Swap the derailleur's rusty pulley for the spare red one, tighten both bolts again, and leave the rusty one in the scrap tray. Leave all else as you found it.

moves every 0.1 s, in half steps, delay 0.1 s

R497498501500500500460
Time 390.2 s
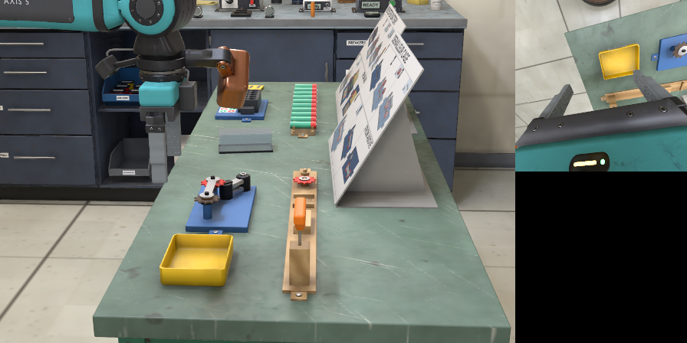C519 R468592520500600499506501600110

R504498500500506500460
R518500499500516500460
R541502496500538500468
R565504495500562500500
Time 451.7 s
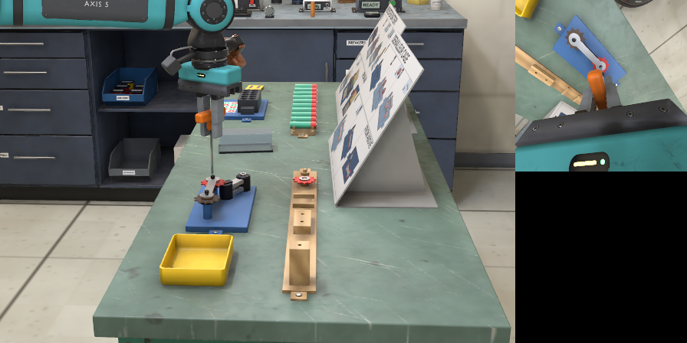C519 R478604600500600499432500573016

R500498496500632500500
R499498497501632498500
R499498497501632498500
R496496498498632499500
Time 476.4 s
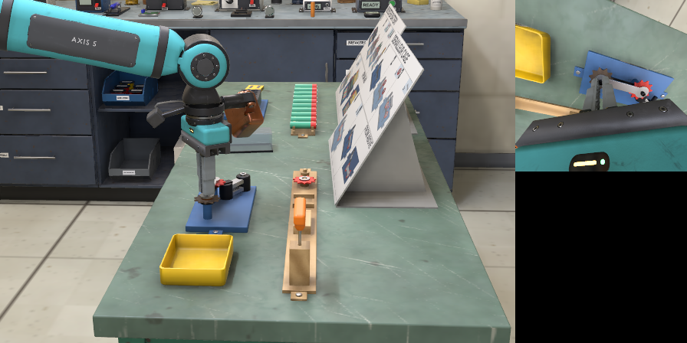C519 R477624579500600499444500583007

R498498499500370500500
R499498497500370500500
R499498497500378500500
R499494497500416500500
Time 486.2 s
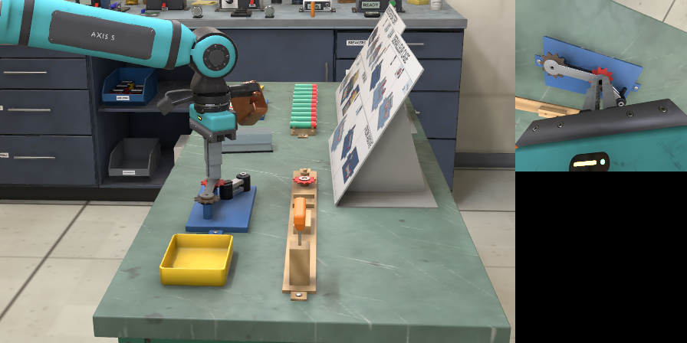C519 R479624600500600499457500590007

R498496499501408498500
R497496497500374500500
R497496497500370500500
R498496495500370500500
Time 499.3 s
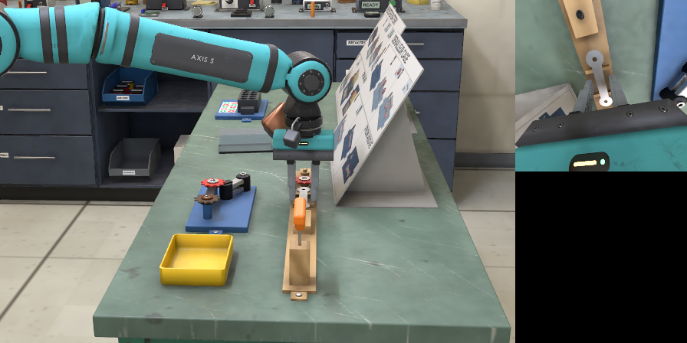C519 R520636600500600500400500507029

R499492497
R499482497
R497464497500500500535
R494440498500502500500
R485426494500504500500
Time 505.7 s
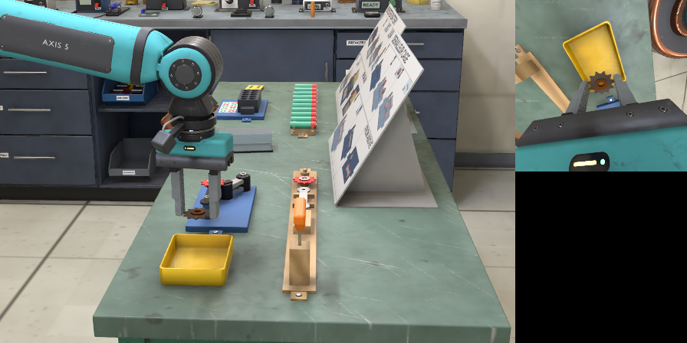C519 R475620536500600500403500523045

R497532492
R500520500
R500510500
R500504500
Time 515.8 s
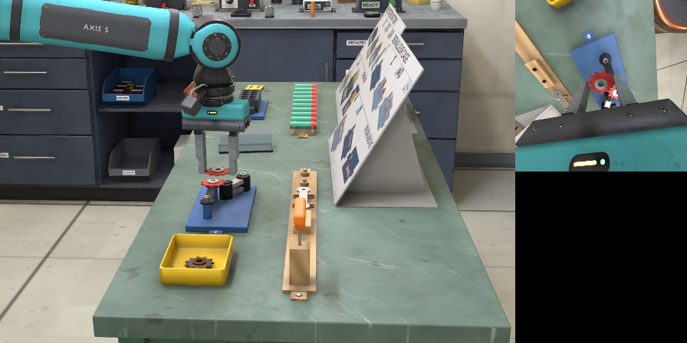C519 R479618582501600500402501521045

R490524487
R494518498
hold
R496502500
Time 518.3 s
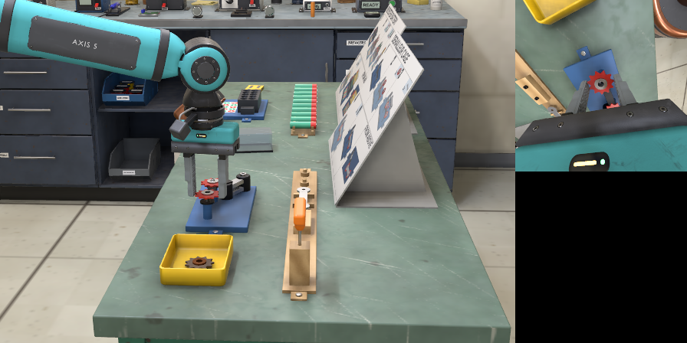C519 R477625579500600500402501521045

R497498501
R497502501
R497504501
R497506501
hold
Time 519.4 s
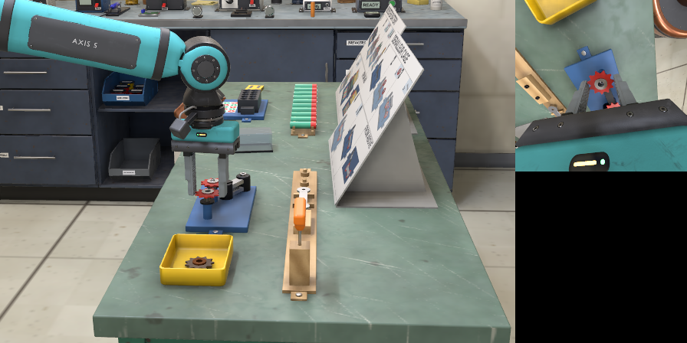C519 R477624579501600500402501521045

R497488501
hold
R496494498
hold
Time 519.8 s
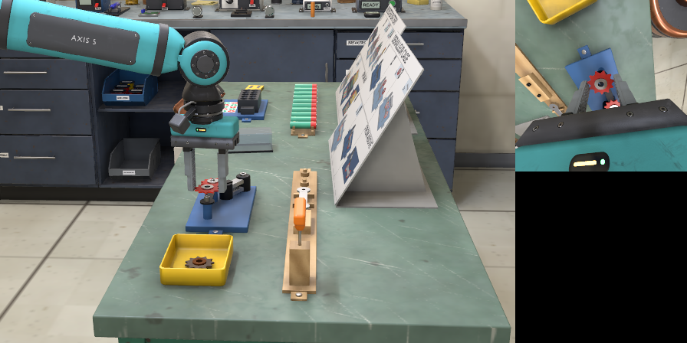C519 R477623579501600500402501521045

hold
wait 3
R496504498
R497510497
R497512497
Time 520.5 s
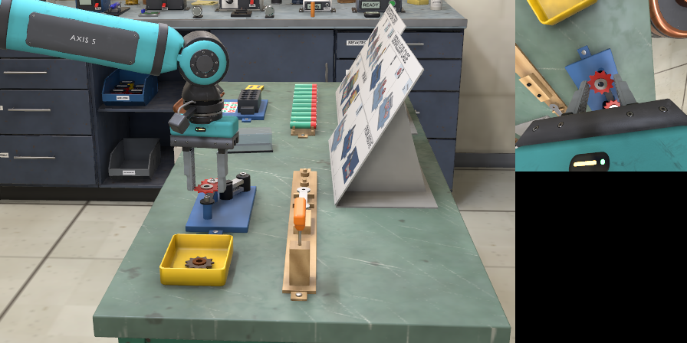C519 R476623579501600500402501521045

R499508497
R498504499
R500504500
R499504502
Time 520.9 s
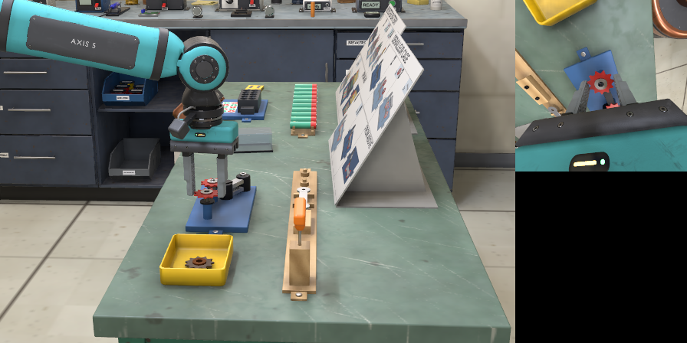C519 R476625579501600500402501521045

R499506502
hold
hold
R499498502
R499494502
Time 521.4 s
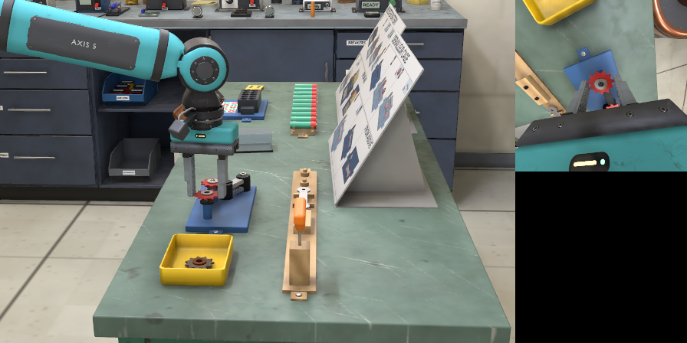C519 R476625579501600500402501521045

R497494501
R496494498
R497498497
R499502497
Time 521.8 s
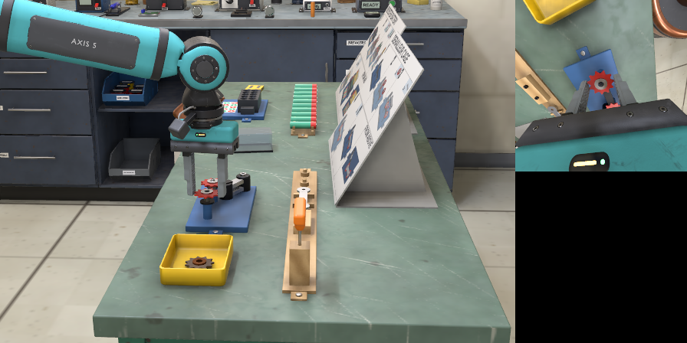C519 R476625579501600500402501521045

R498504499
R498506499
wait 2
R498498499
R497494501
hold
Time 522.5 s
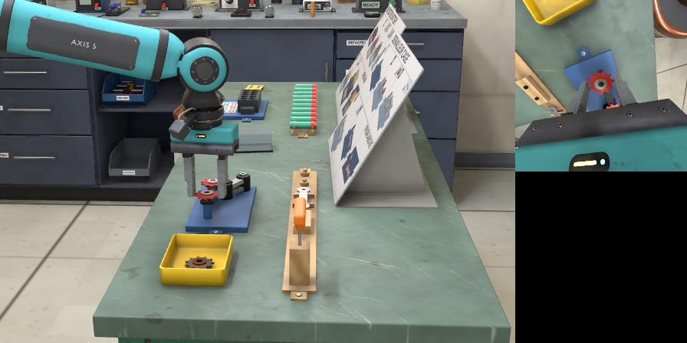C519 R476625579501600500402501521045

R497494503
R497498501
R497502501
R497506501
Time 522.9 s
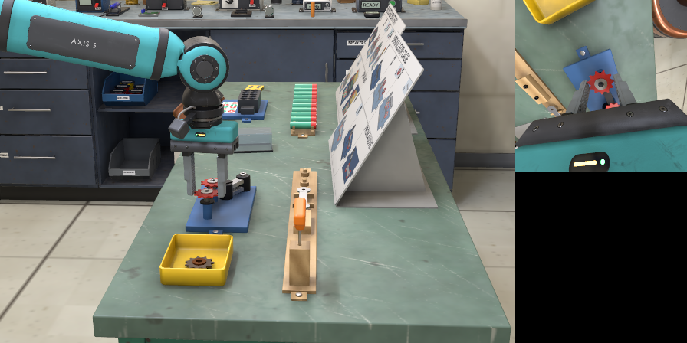C519 R476625579501600500402501521045

R499506502
hold
hold
R499498502
R497492501
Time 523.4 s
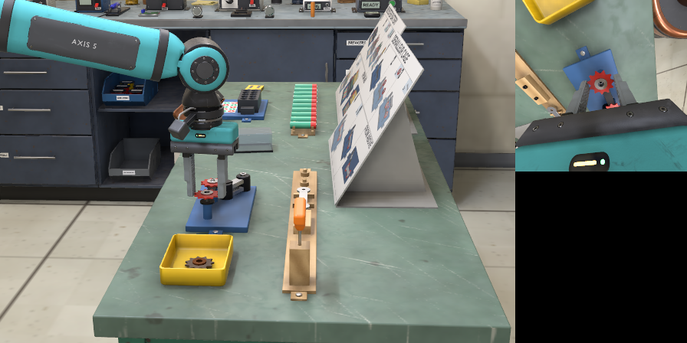C519 R476625579501600499402501521045

R498486499
R498482499
R499484497
R500488500
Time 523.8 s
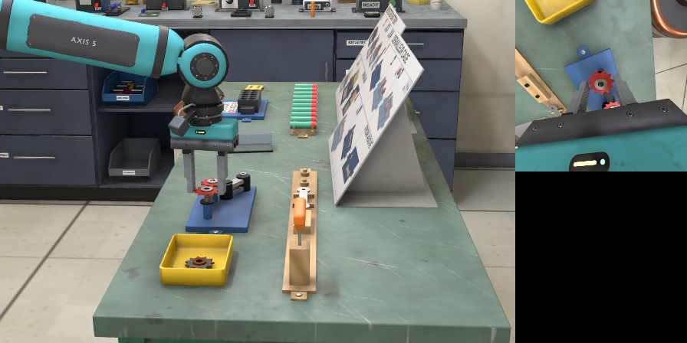C519 R476623579501600500402501521045

hold
R498494499
hold
hold
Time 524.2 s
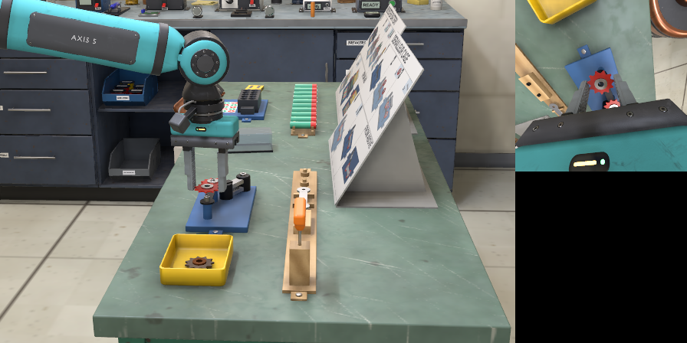C519 R476622579501600500402501521045

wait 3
R498504499
R496510498
R496514498
R496510498
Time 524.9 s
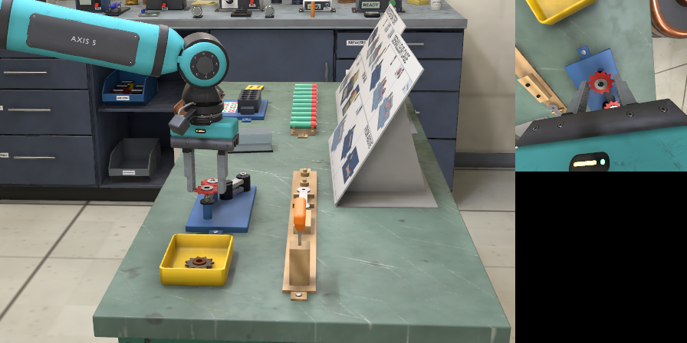C519 R476624579501600500402501521045

R499506497
R499504497
R499504497
R496504498
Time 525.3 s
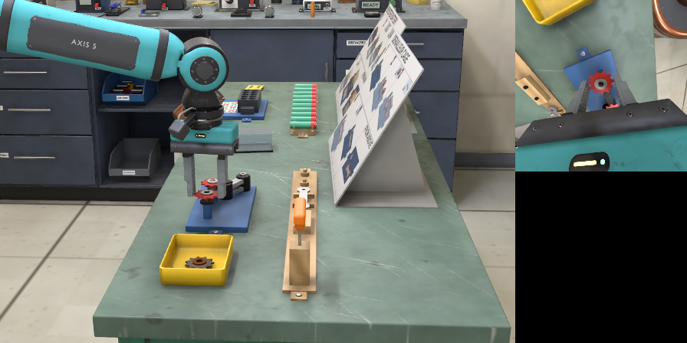C519 R476625579501600500402501521045

hold
hold
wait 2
R498502499
R498506499
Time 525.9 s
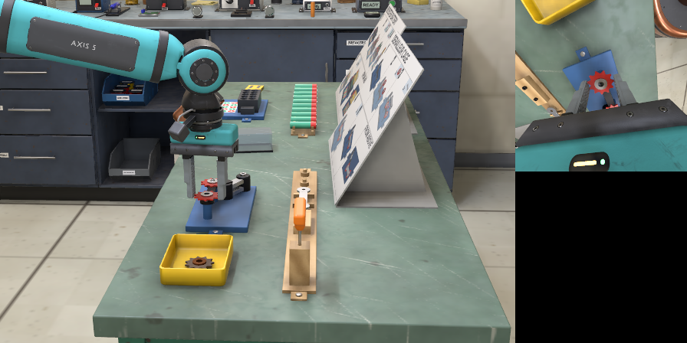C519 R476626579501600500402501521045

R498506499
R498504499
hold
R498500499500500500514
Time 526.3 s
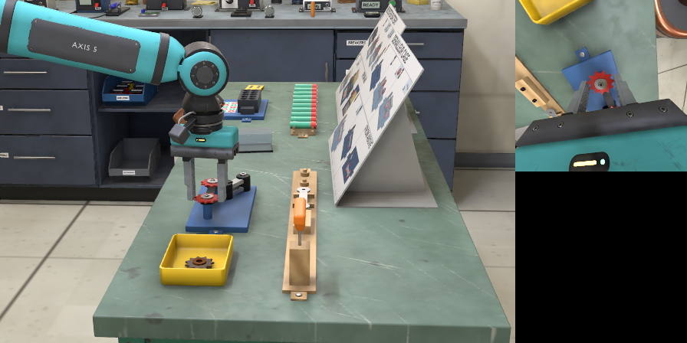C519 R476627579501600500402501521045

hold
hold
hold
R498496499
R498488499
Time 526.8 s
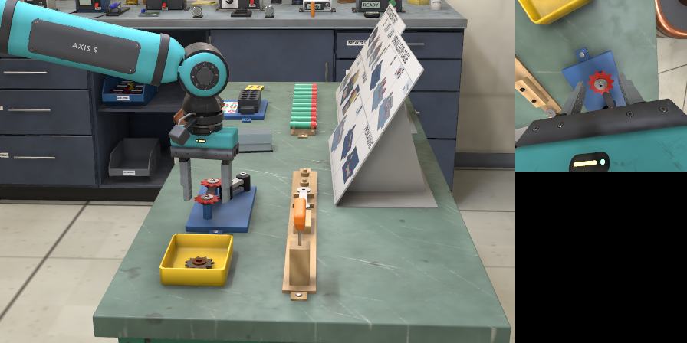C519 R476628579500600500402500521059

R500476500500500500474
R504460502
R510450507500498500500
R528448516500496500500
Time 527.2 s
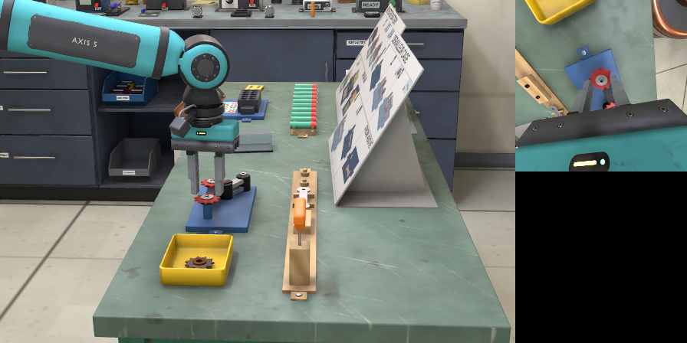C519 R477622579500600500402501521033

R549456527500494500500
R575468538500494500500
R593480548500492500500
R603492550500492500500
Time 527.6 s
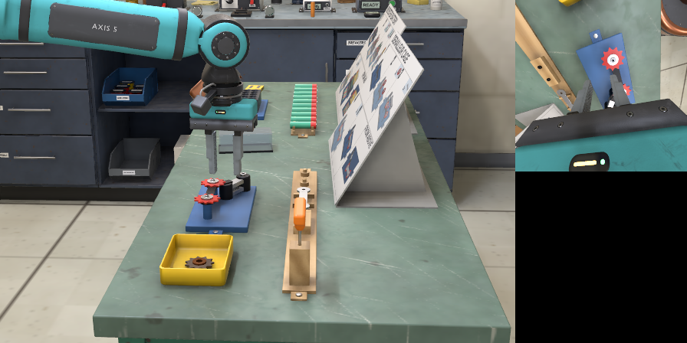C519 R489615586500600500401500517033

R607500550500492500500
R605504549501492498500
R603510550501492498500
R590520545501492498500
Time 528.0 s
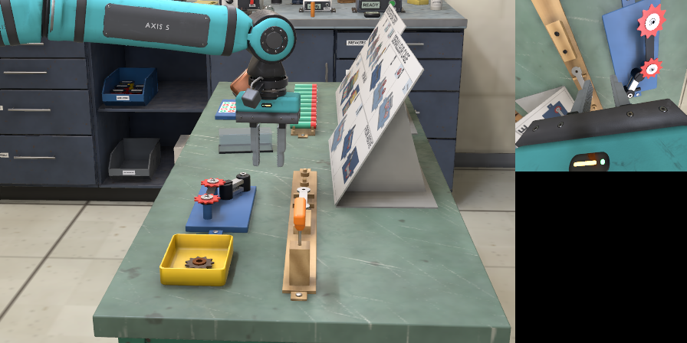C519 R509616595500600500401500512033

R575532534500492500500
R550544521501494498500
R528548510501494498500
R510542502
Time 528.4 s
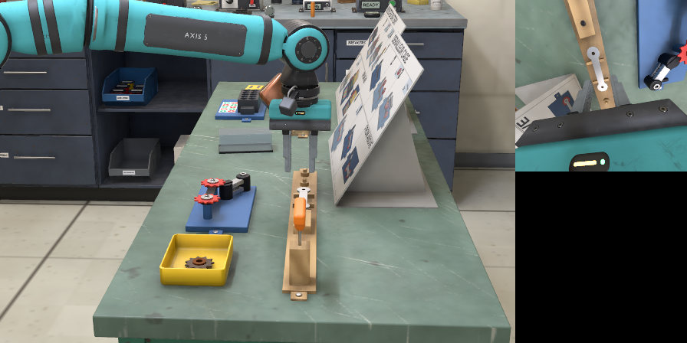C519 R520624600500600499400500508033

R501528498
R499514497
R499506497
hold
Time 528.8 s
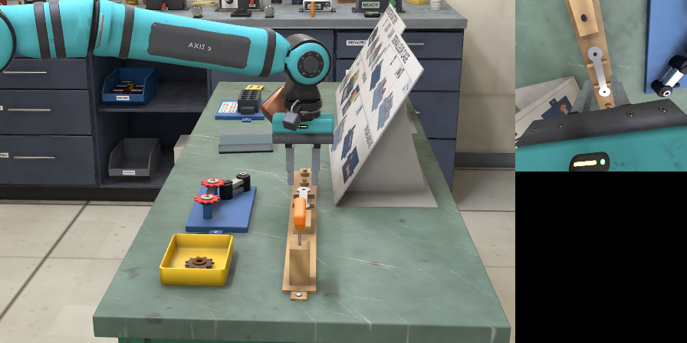C519 R520628600501600500400501507033

R498500499
R498498499
hold
R501498498
hold
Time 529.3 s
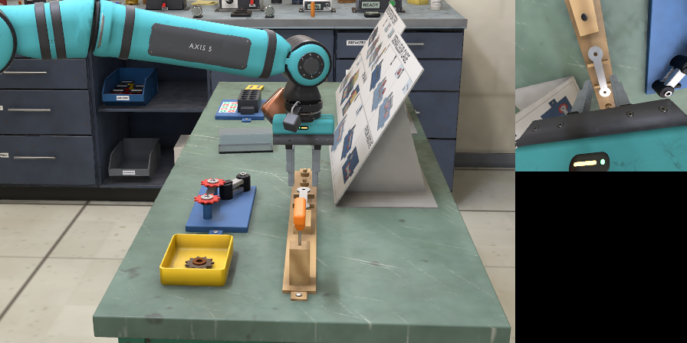C519 R520628600501600500400501507033

hold
hold
R497510497
R497524497
R497534497
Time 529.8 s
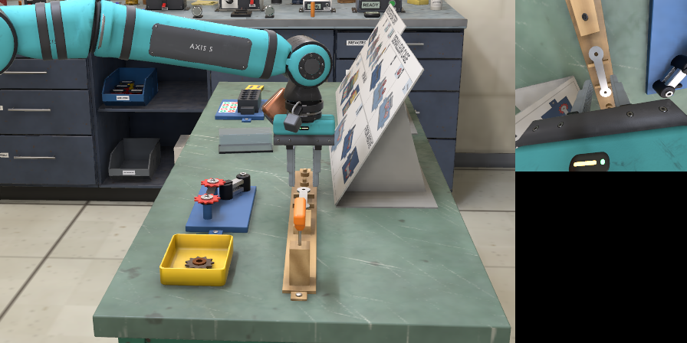C519 R520630600501600500400501507033

R497530497
R497520497
R496512498
R498504499
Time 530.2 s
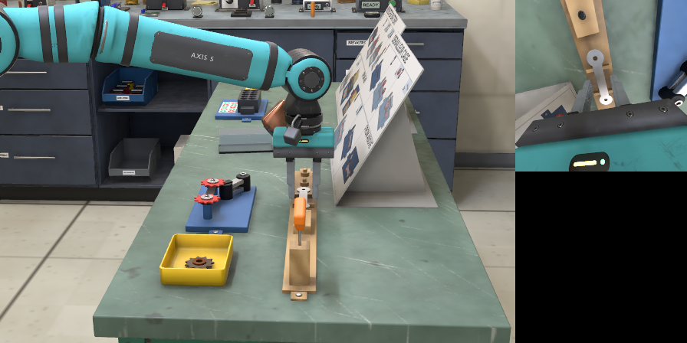C519 R520635600501600500400501507033

hold
R499498497
R499498497500500500467
hold
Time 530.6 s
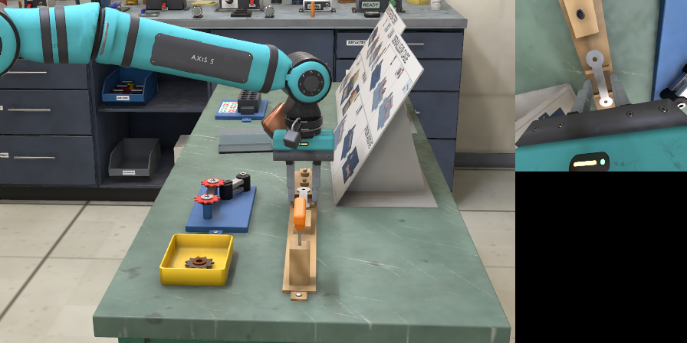C519 R520636600501600500400501507025

hold
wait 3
R498494499
R497490497
R497486497
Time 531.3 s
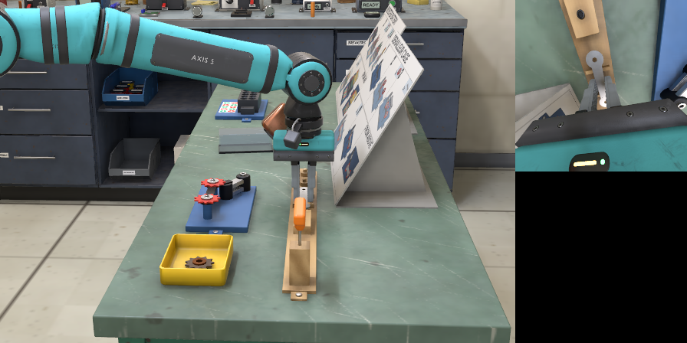C519 R520636600500600500400500507015

R497482497
R496472498
R494458498
R484438496
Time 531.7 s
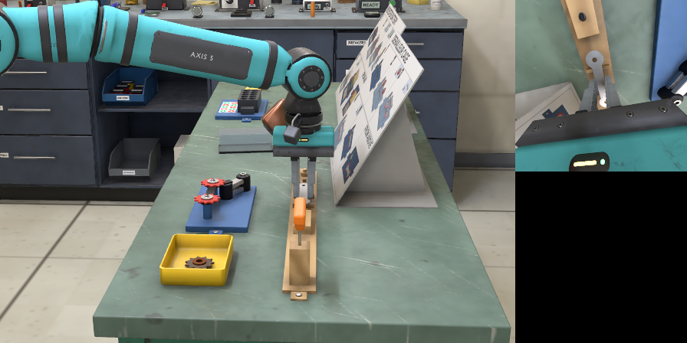C519 R520632600500600500400500507015

R473426491
R452424486
R433434483
R415452479
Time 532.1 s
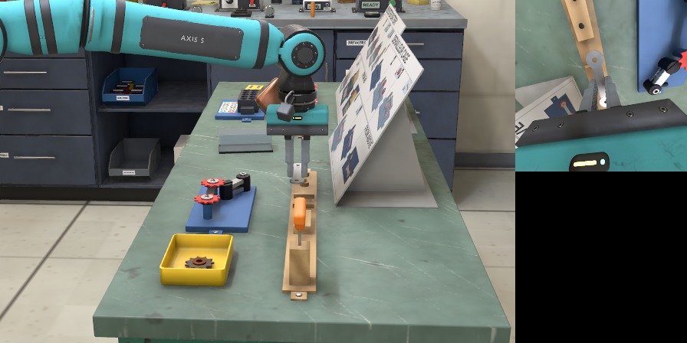C519 R515620598501600500400501507015

R404466476
R391482476
R386492476
R388504477
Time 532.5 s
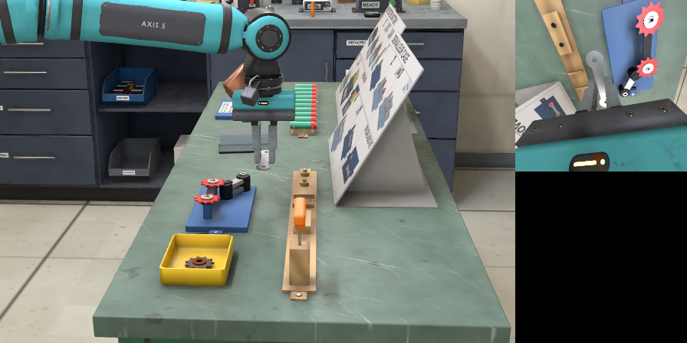C519 R497615594501600500400501507015

R399514477
R419526481
R441532486
R466530492
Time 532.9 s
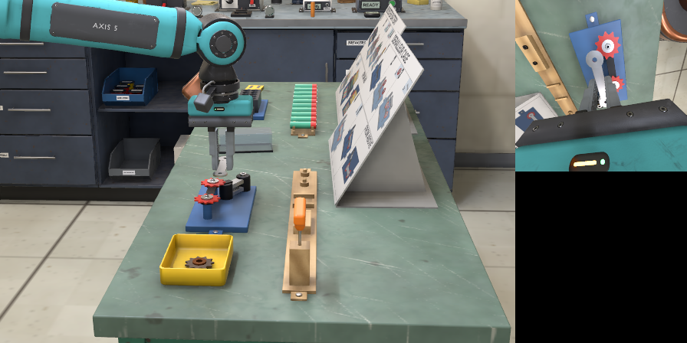C519 R480618590501600500400501507015

R486524496500502500500
R496514498
R497508497
hold
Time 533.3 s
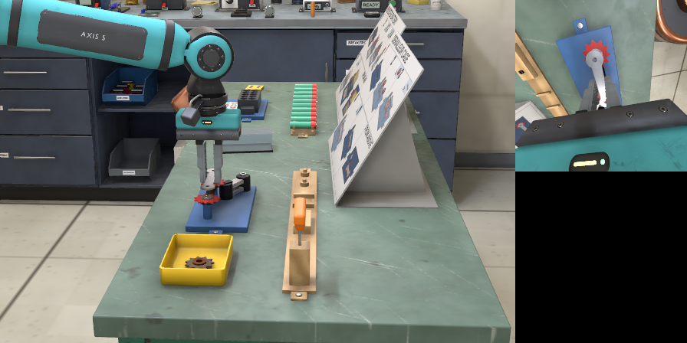C519 R478623590501600499400501508015

R496498498
hold
R498498499
hold
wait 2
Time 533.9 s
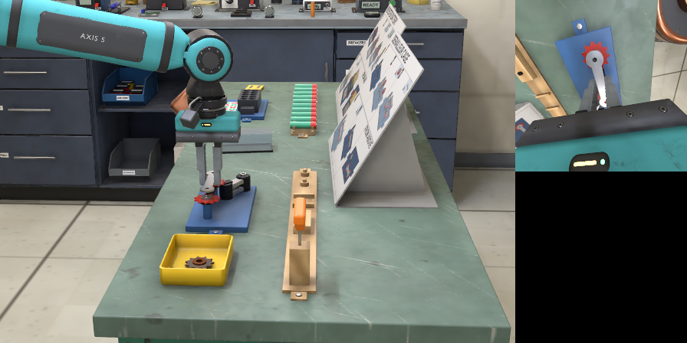C519 R477623589501600500400501508015

R498502499
R498506499
R498510499
R498508499
R496508498
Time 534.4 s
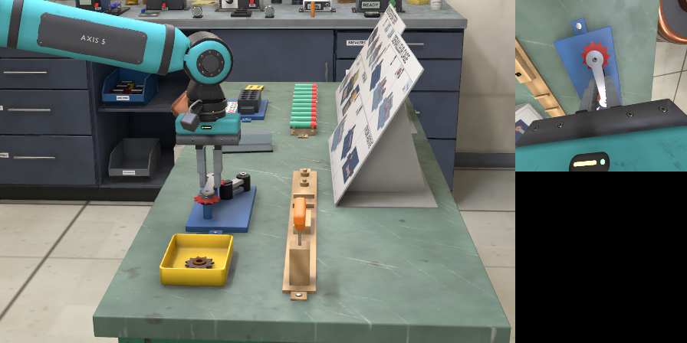C519 R477625589501600500400501508015

R496506500
R496504500
R496504500
hold
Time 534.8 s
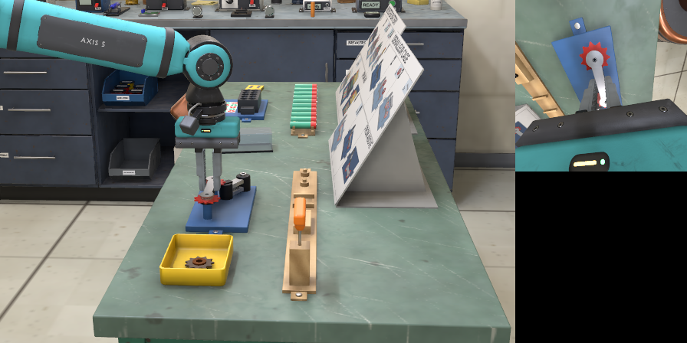C519 R477626589501600499400501508015

hold
hold
R498498499502500501514
hold
hold
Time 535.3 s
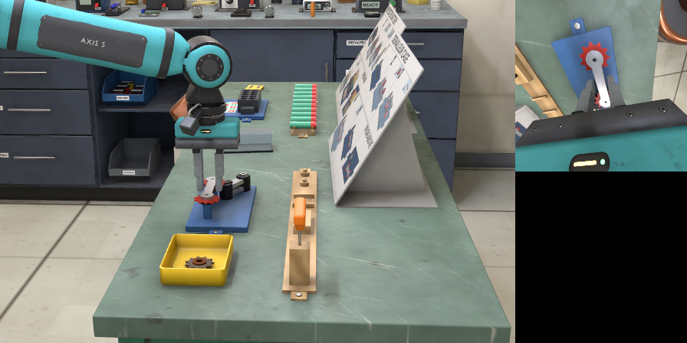C519 R477626589501600500400501507029

hold
R498496499
R498486499
R498474499500500500493
R504458495
R515452491
